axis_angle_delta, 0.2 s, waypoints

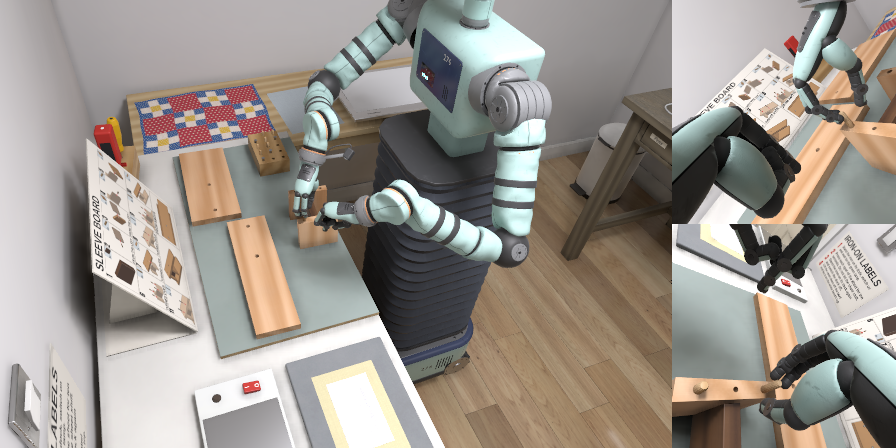R 439 100 993, 0 0 -100, 72 69 0, 20, tips 13 25 104, 20 56 106, 6 57 105. L 428 205 1021, 24 -24 -94, -83 45 -32, 0, tips 17 -37 68, 15 -39 104, 5 -37 63. Base. Camera 746 980 1867, -29 -65 -70, -93 36 5

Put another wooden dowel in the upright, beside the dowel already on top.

right position: 0.2 -1.1 1.6; rotation: 0.99 -0.04 0.10 0.1; gripper: 1.8; thumb: 0.0 0.0 0.0; index: 0.0 -0.2 -0.1; middle: 0.0 -0.3 0.0
left position: 0.0 0.0 0.0; rotation: 0.99 0.12 -0.02 0.1; thumb: 0.0 0.0 0.0; index: -0.1 -0.1 0.1; middle: 0.0 0.0 0.0
base: 0.0 0.0 0.0
